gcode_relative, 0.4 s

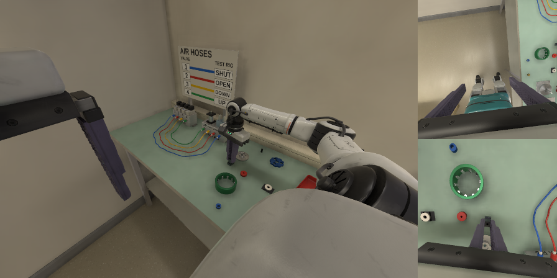R 401 -556 42, 0 0 -100, 98 -18 0, 16. L 304 -25 363, 0 0 -100, 0 -100 0, 128. Base. Head -50 35. Camera 127 -68 540, 53 -63 -57, -77 -64 0

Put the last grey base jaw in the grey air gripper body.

T1 G91 G1 X-0.1 Y-0.2 Z55.2 A0.0 B0.0 C0.0 S8.8
